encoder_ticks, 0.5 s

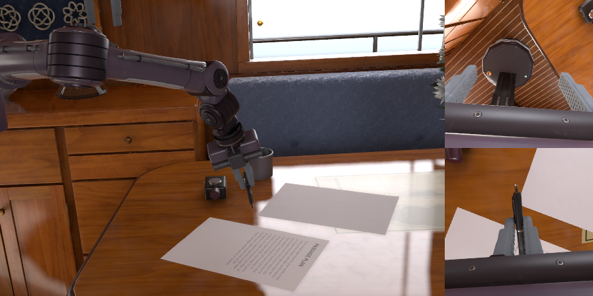R joints 1 98 -18 96 -49 6 49, 475 -527 101, 39 4 -92, 69 -67 26, 11. L joints 163 -10 -134 79 -32 81 -165, 438 -73 449, 0 0 -100, 0 -100 0, 110. Torso joints 683. Camera -375 -1351 595, 65 69 -33, 71 -70 -5
2060,3159,1842,3136,1487,2111,2608,11,3907,1932,520,2948,1688,2966,171,110,683

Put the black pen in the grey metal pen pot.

2103,3089,1846,3200,1573,1950,2798,5,3907,1931,520,2947,1688,2966,172,110,683
